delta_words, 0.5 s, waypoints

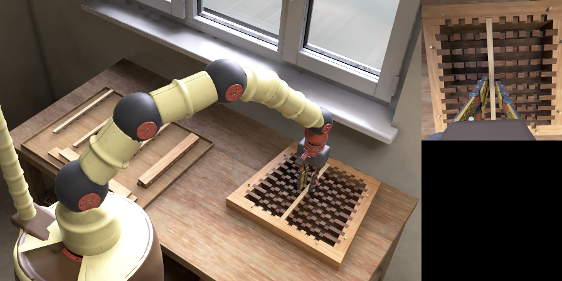R 323 1311 1193, 0 100 0, 80 0 -61, 20. Base. Camera 1388, 0 68 73, 100 0 0

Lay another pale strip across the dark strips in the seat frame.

R left 30 up 29 away 13 tipaway 0 B500500500
